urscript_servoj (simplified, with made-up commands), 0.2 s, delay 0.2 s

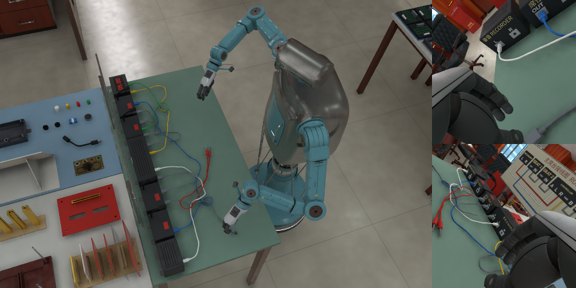R joints 50 82 -64 123 92 -25 -21, 423 -249 183, 19 23 -96, 62 73 29, 27, tips 16 26 124, 21 68 125, 4 68 125. L joints 0 40 -6 121 5 -90 56, 401 409 69, -5 9 -99, -79 -62 -2, 26, tips 16 -27 125, 21 -67 126, 4 -67 126. Torso joints 347. Base. Camera 658 1059 1795, -13 -53 -84, -98 17 4
right: servoj([0.8716, 1.4303, -1.1132, 2.1401, 1.6121, -0.4278, -0.3749])
right: rq_move(183)
right: set_thumb([0.016, 0.026, 0.124])
right: set_index([0.021, 0.068, 0.125])
right: set_middle([0.004, 0.068, 0.125])
left: servoj([0.0006, 0.7050, -0.0982, 2.1089, 0.0871, -1.5630, 0.9734])
left: rq_move(187)
left: set_thumb([0.016, -0.027, 0.125])
left: set_index([0.021, -0.067, 0.126])
left: set_middle([0.004, -0.067, 0.126])
set_torso([0.347])
set_base([0.000, 0.000, 0.0000])

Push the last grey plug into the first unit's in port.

right: rq_move(182)
right: set_index([0.022, 0.068, 0.125])
right: set_middle([0.004, 0.068, 0.126])
left: servoj([-0.0473, 0.6508, -0.1494, 2.0077, -0.0058, -1.4295, 1.0121])
left: set_thumb([0.016, -0.026, 0.125])
set_base([0.000, 0.000, 0.0001])
